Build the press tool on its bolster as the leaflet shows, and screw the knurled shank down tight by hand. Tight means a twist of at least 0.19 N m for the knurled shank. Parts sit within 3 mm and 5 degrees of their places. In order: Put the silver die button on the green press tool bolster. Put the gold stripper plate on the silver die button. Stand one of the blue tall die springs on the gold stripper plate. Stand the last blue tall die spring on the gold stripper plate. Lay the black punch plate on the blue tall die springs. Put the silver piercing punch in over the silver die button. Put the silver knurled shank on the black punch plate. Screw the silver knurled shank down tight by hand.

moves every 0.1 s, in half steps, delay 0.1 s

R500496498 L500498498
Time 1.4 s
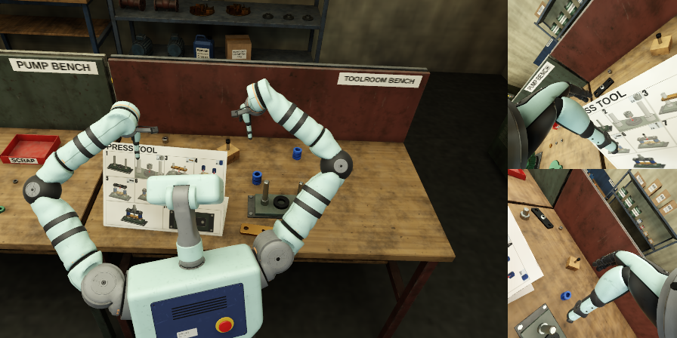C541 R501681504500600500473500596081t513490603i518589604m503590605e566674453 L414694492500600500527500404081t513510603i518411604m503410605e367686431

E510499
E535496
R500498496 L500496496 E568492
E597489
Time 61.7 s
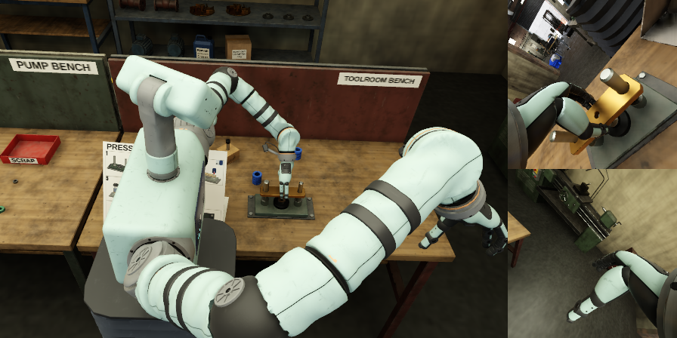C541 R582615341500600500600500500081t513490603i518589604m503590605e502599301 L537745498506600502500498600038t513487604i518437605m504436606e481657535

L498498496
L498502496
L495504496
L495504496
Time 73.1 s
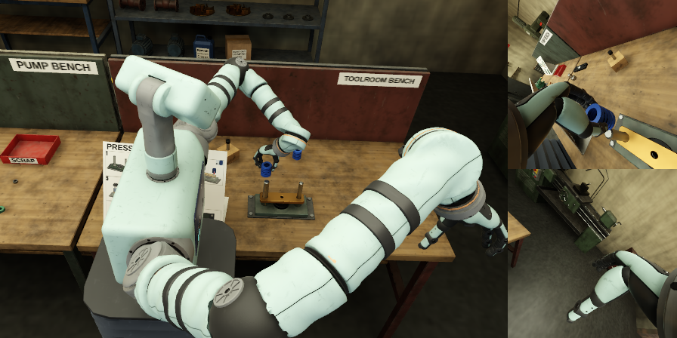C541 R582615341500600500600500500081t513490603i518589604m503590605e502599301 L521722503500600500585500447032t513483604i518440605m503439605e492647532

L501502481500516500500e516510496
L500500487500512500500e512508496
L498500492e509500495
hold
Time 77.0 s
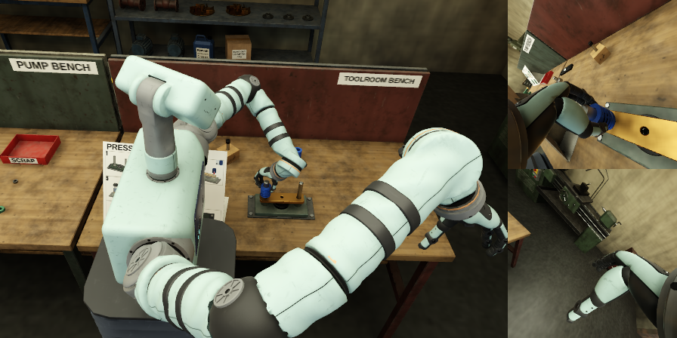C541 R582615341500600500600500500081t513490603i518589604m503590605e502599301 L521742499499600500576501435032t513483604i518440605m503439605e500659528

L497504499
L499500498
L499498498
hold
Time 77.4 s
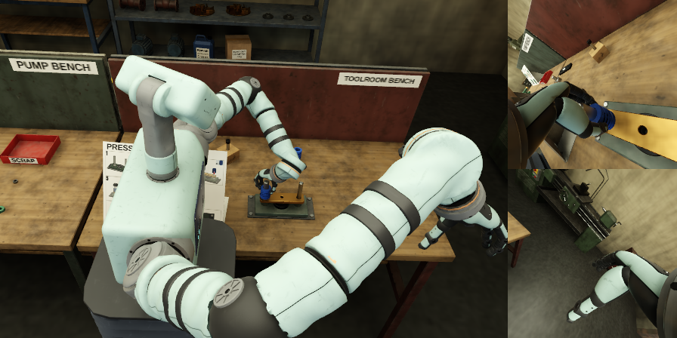C541 R582615341500600500600500500081t513490603i518589604m503590605e502599301 L521744498499600500576500435032t513483604i518440605m503439605e501660528

hold
Lt500492499i500506499m500503499
Lt501500500i500501500m500501500
Lt500501500i500499500m500499500
Lt500501500i500498500m500498500
Lt500501500i500498500m500497500
L497498499t500502500i500497500m500497500
Lt500508500i500491500m500492500
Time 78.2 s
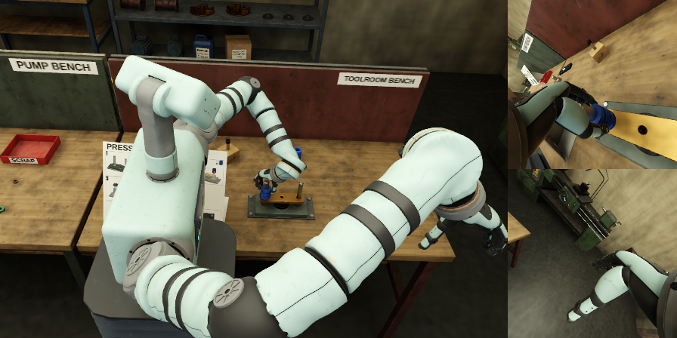C541 R582615341500600500600500500081t513490603i518589604m503590605e502599301 L521744498499600500576500435037t513486605i518437605m503437605e501660528

Lt500509500i500490500m500491500
hold
Lt500503500m500496500
hold
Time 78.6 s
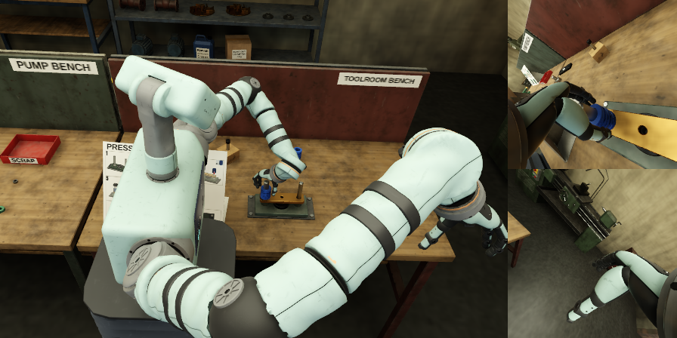C541 R582615341500600500600500500081t513490603i518589604m503590605e502599301 L521744499499600500576500435054t513494605i518428606m503428605e501661528

hold
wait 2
L497488499
L497476499
L498466501
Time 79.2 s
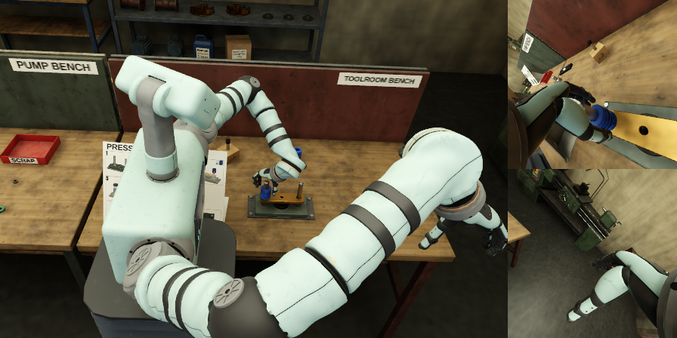C541 R582615341500600500600500500081t513490603i518589604m503590605e502599301 L521743499499600500576500435056t513495605i518427606m503426605e500660528

L499458503500502500500
L504450507502504499500
L509448516500506500500
L516460530500512500500
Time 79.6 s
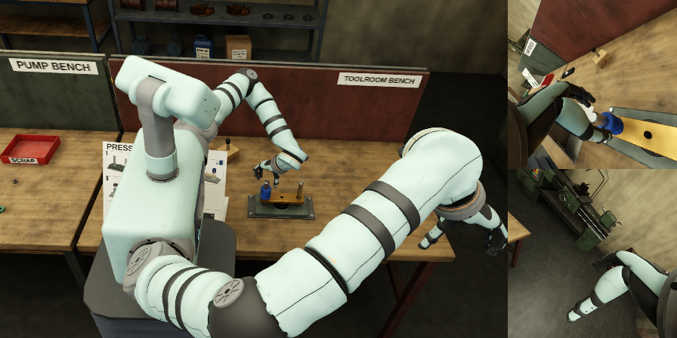C541 R582615341500600500600500500081t513490603i518589604m503590605e502599301 L522733500500600500575500434056t513495605i518427606m503426605e499654529

L521474543500520500500
L523482551500526500500
L525486555502526499500
L522492554502526499500
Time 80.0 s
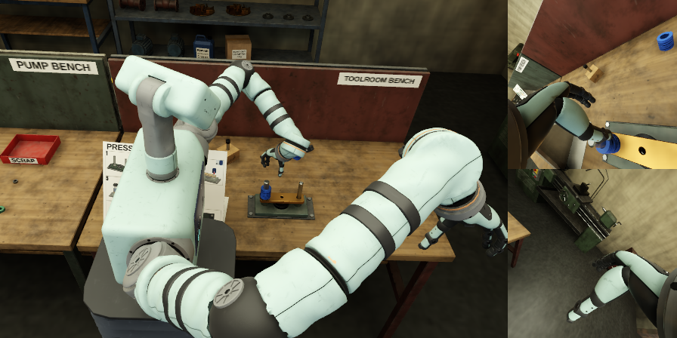C541 R582615341500600500600500500081t513490603i518589604m503590605e502599301 L528728510500600500563500423056t513495605i518427606m503426605e495647531

L522496554500526500500
L522500554502526499500
L522504554502526499500
L523508556502526499500
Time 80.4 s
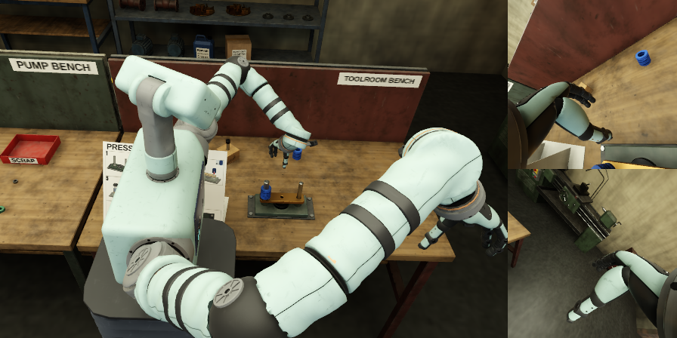C541 R582615341500600500600500500081t513490603i518589604m503590605e502599301 L534728522499600500546500411056t513495605i518427606m503426605e491645532

L522508554501524497500
L525510555501524497500
L523512556500526500500
L523514556500526500500
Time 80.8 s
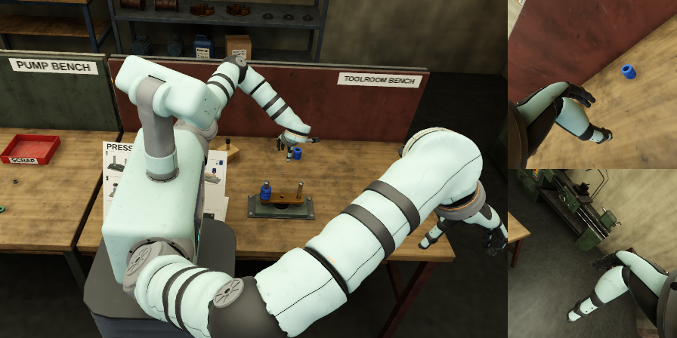C541 R582615341500600500600500500081t513490603i518589604m503590605e502599301 L540731535499600500529500404056t513495605i518427606m503426605e489645533

L524516553501524497500
L523516551501524497500
L525514550501524497500
L522516549501524497500
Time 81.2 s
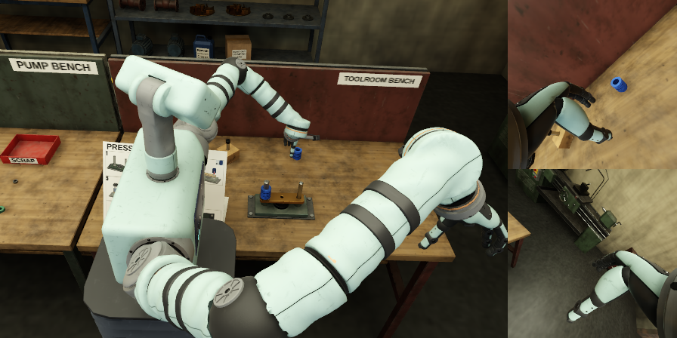C541 R582615341500600500600500500081t513490603i518589604m503590605e502599301 L546735547499600500510500401056t513495605i518427606m503426605e489647533

L520518550501524497500
L519518551502522499500
L520518550501520497500
L523520551501520497500
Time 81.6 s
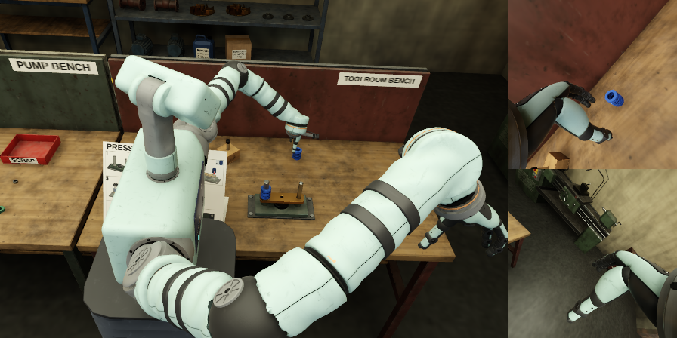C541 R582615341500600500600500500081t513490603i518589604m503590605e502599301 L551740559499600500493500400056t513495605i518427606m503426605e490650533

L525520550501520497500
L523524547499518498500
L521526543499516498500
L514536531502512499500
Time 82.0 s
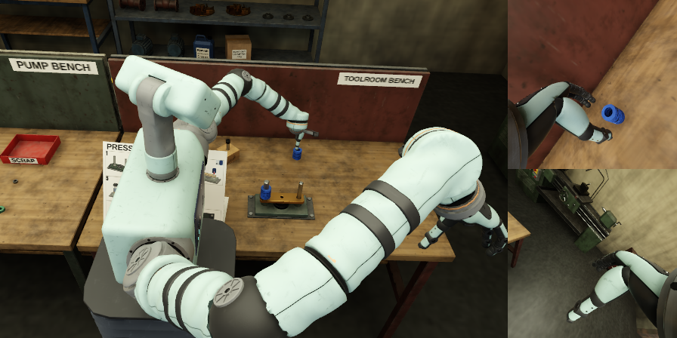C541 R582615341500600500600500500081t513490603i518589604m503590605e502599301 L557745570499600499478499402056t513495605i518427606m503426605e493656532

L507546517502508499500
L503546505
L500542500
L499530498
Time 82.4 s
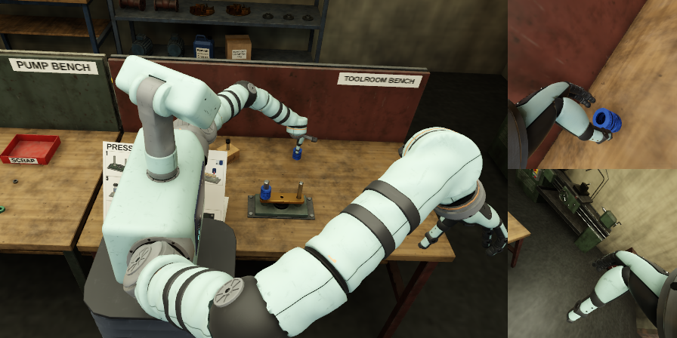C541 R582615341500600500600500500081t513490603i518589604m503590605e502599301 L559755574499600500473499404056t513495605i518427606m503426605e497665529

L498518496
L498508496
hold
hold
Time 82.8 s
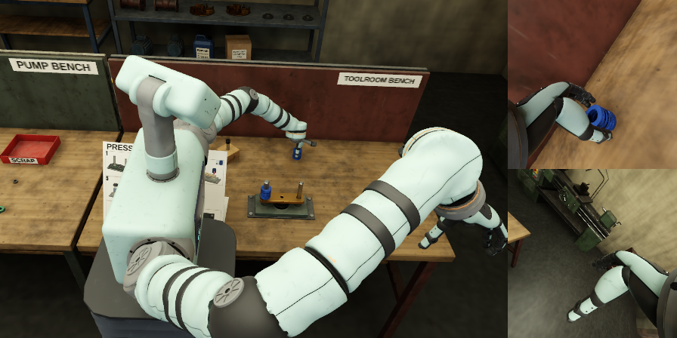C541 R582615341500600500600500500081t513490603i518589604m503590605e502599301 L559760574499600500473500404056t513495605i518427606m503426605e499670528

hold
Lt500495500i500504500m500505500
hold
Lt500495500i500504500m500505500
Lt500496500i500505500m500505500
Lt500496500m500505500
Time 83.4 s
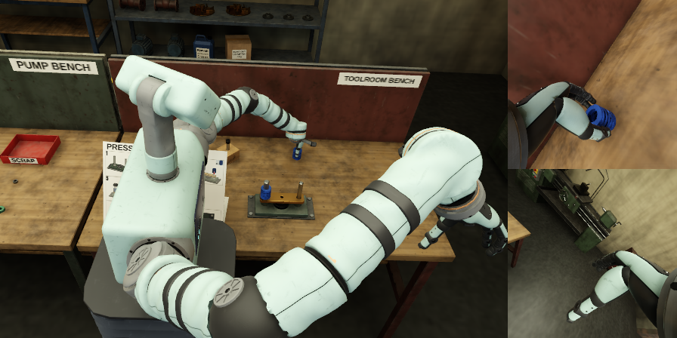C541 R582615341500600500600500500081t513490603i518589604m503590605e502599301 L559760574499600500473500404047t513491605i518431606m503431605e499670528

Lt500496500i500505500m500505500
Lt500496500i500505500m500505500
Lt500501500i500506500m500505500
Li500506500m500505500
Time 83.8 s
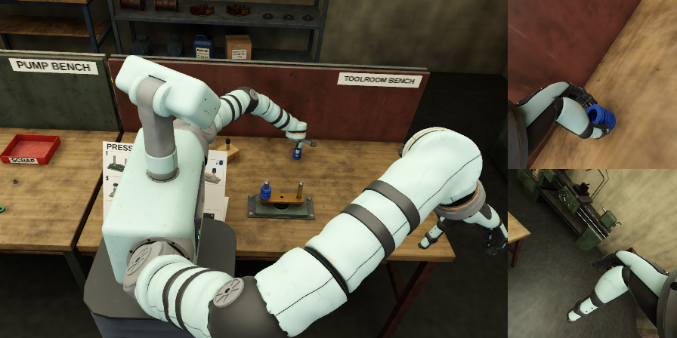C541 R582615341500600500600500500081t513490603i518589604m503590605e502599301 L559760574500600500473500404038t513487605i518436606m503437605e499670528

Li500506500m500505500
Li500506500m500499500
Lt500496499i500502499m500501499
Lt500488499i500505499m500503499
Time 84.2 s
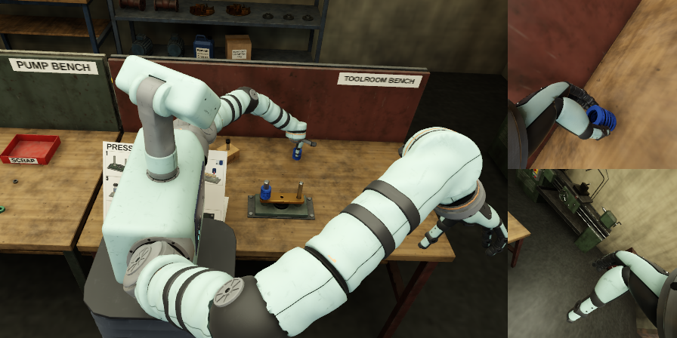C541 R582615341500600500600500500081t513490603i518589604m503590605e502599301 L559760574500600500473500404035t513489605i518442606m503441606e499670528

Lt501482497i500508497m500505498
Lt501482497i499510497m500505499
Lt501482497i499512497m500507499
Lm501507498
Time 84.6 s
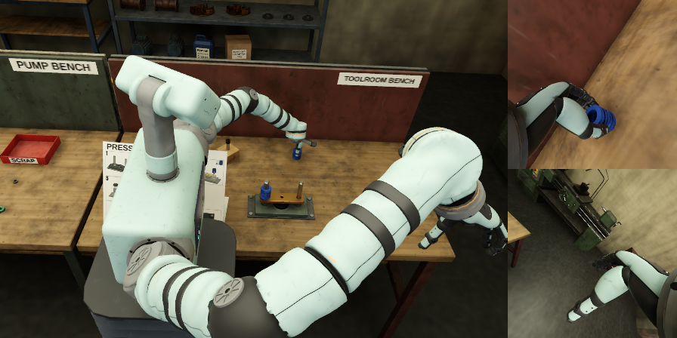C541 R582615341500600500600500500081t513490603i518589604m503590605e502599301 L559760574499600500473500404032t513486604i518443605m503442605e499670528

hold
hold
hold
L498486496
L499474494502498499500
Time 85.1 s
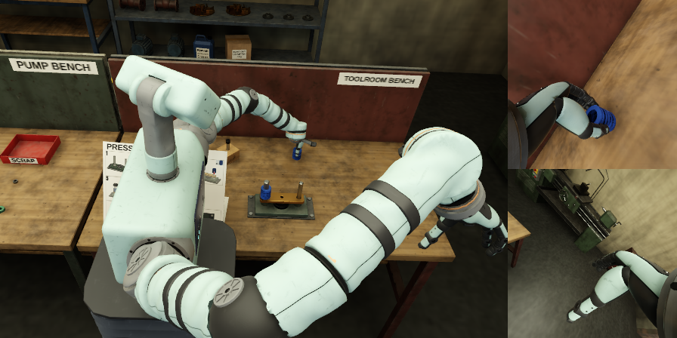C541 R582615341500600500600500500081t513490603i518589604m503590605e502599301 L559760574500600500473500404031t513487605i518443606m504442605e499670528

L498462492502496499500
L496452488500494500500
L496444480500492500500
L496438471500490500500
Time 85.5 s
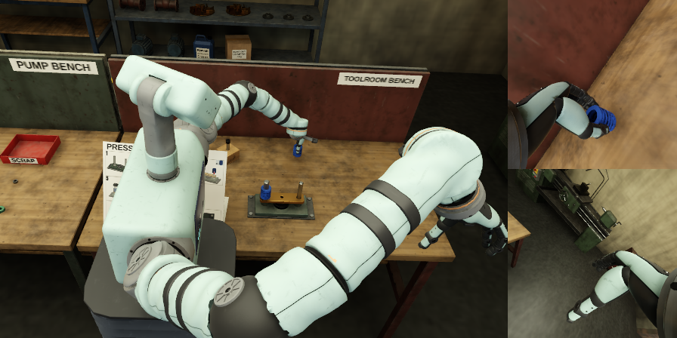C541 R582615341500600500600500500081t513490603i518589604m503590605e502599301 L559753573500600501476501403031t513487605i518443606m504442605e497664530

L495438462498486501500
L493442454498484501500
L494446446500484500500
L497452443500484500500
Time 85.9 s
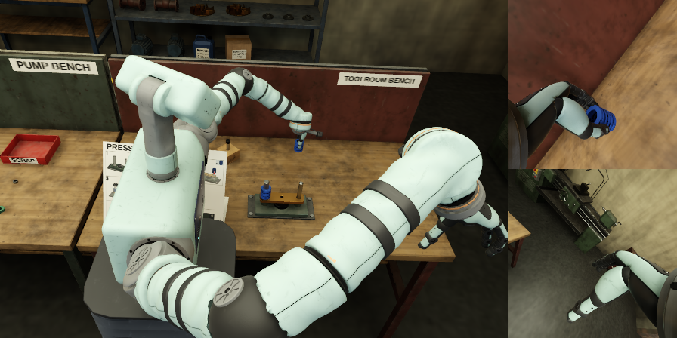C541 R582615341500600500600500500081t513490603i518589604m503590605e502599301 L558741565500600501485501401031t513487605i518443606m504442605e493654532

L496458441498482501500
L492460438498482501500
L494464438498482501500
L495466437498482501500
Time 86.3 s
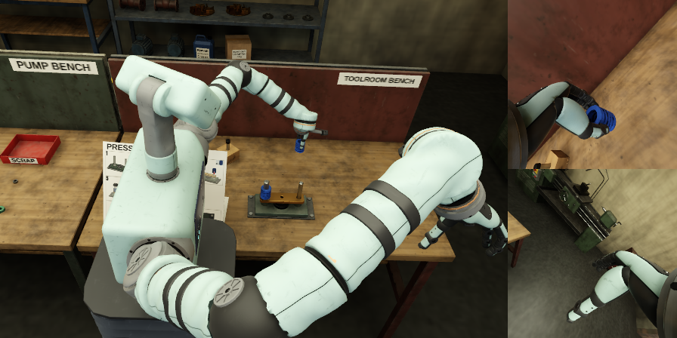C541 R582615341500600500600500500081t513490603i518589604m503590605e502599301 L557732552501600501498501400031t513487605i518443606m504442605e492648532

L497470436498482501500
L496474434500482500500
L494476430501482502500
L493478429499480503500
